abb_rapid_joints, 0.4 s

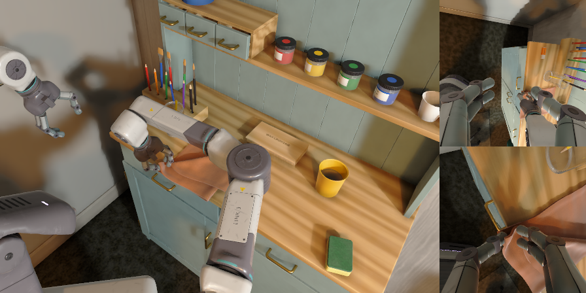R joints 112 28 -98 75 -105 92 -67, 700 -168 849, 21 -31 -93, 37 -85 37, 14, tips 0 -17 145, 12 14 147, -12 14 147. L joints 142 27 -117 72 -54 72 -8, 700 76 1069, 24 -25 -94, 66 -67 35, 61, tips 0 39 145, 12 -38 147, -12 -39 147. Torso joints 135. Camera -78 -240 1727, 68 -11 -72, -14 -99 2
T_ROB_R: MoveAbsJ [112.4,27.5,-97.8,75.4,-104.9,91.9,-66.8], vmax, fine, tool0;
T_ROB_R: g_MoveTo 13.8;
T_ROB_R: Set_thumb [0.0,-17.0,145.5];
T_ROB_R: Set_index [11.5,14.0,146.7];
T_ROB_R: Set_middle [-11.5,13.6,146.7];
T_ROB_L: MoveAbsJ [142.5,27.4,-117.2,71.7,-54.5,72.3,-8.3], vmax, fine, tool0;
T_ROB_L: g_MoveTo 60.5;
T_ROB_L: Set_thumb [0.0,39.2,145.3];
T_ROB_L: Set_index [11.5,-38.1,146.7];
T_ROB_L: Set_middle [-11.5,-38.6,146.9];
Set_torso [134.8];

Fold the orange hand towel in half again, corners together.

T_ROB_R: MoveAbsJ [112.5,26.9,-97.7,75.7,-104.8,92.3,-66.0], vmax, fine, tool0;
T_ROB_R: g_MoveTo 17.7;
T_ROB_R: Set_thumb [0.0,-17.9,145.6];
T_ROB_R: Set_index [11.5,17.5,146.9];
T_ROB_R: Set_middle [-11.5,16.4,146.4];
T_ROB_L: g_MoveTo 60.3;
T_ROB_L: Set_index [11.5,-38.6,146.7];
T_ROB_L: Set_middle [-11.5,-38.5,146.8];
